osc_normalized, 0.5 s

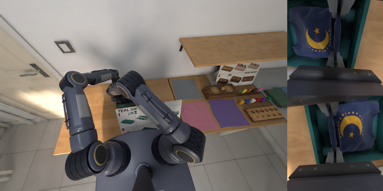R 481 118 44, 14 -13 -98, -1 -99 13, 7. L 598 119 42, -2 -14 -99, 1 99 -14, 7. Base. Head -8 58. Camera 43 -8 808, 52 -7 -85, -14 -99 0

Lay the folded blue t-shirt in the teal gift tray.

[0.001, 0.069, -0.018, 0.078, -0.009, 0.000, 0.92, 0.003, 0.065, -0.013, 0.084, 0.004, 0.000, 0.92, 0.000, 0.000, 0.000, 0.000, 0.000]
